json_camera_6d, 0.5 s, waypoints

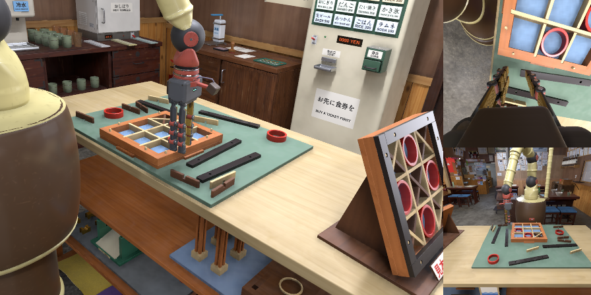R -105 -17 1005, -9 90 43, 42 -36 84, 41. Base. Camera 507, 8 -90 -42
{"arm": {"position": [-0.105, -0.017, 1.005], "rotation": [-0.904, -0.252, 0.345, 0.419, -0.357, 0.835], "gripper": 0.041}, "base": [0.000, 0.000, 0.000]}

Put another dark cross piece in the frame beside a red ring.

{"arm": {"position": [-0.092, 0.035, 0.943], "rotation": [-0.826, -0.306, 0.473, 0.556, -0.307, 0.773], "gripper": 0.022}, "base": [0.000, 0.000, 0.000]}
